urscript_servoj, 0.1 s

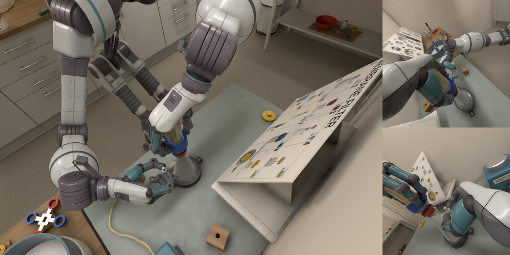R joints 25 33 37 108 97 -69 28, 607 -472 961, 25 93 -26, 97 -26 1, 2, tips 24 42 133, 27 75 135, 9 54 93. L joints 128 -9 -90 68 119 -62 -38, 615 -418 1059, 0 1 -100, 35 94 1, 52, tips 21 -22 153, 30 -94 154, 6 -94 154. Torso joints 397. Camera 848 -641 1525, -37 47 -80, 86 51 -9
servoj([0.4313, 0.5815, 0.6395, 1.8771, 1.6916, -1.2057, 0.4946]) # right
rq_move(250) # right
set_thumb([0.024, 0.042, 0.133]) # right
set_index([0.027, 0.075, 0.135]) # right
set_middle([0.009, 0.054, 0.093]) # right
servoj([2.2355, -0.1551, -1.5641, 1.1878, 2.0850, -1.0889, -0.6701]) # left
rq_move(144) # left
set_thumb([0.021, -0.022, 0.153]) # left
set_index([0.030, -0.094, 0.154]) # left
set_middle([0.006, -0.094, 0.154]) # left
set_torso([0.397])

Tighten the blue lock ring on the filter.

servoj([0.4318, 0.5826, 0.6407, 1.8788, 1.6922, -1.2061, 0.4964]) # right
rq_move(253) # right
set_index([0.027, 0.074, 0.135]) # right
set_middle([0.009, 0.054, 0.092]) # right
servoj([2.2561, -0.1263, -1.5751, 1.2524, 2.0291, -1.0152, -0.5194]) # left
rq_move(176) # left
set_thumb([0.022, -0.040, 0.150]) # left
set_index([0.029, -0.082, 0.152]) # left
set_middle([0.007, -0.087, 0.153]) # left
set_torso([0.396])
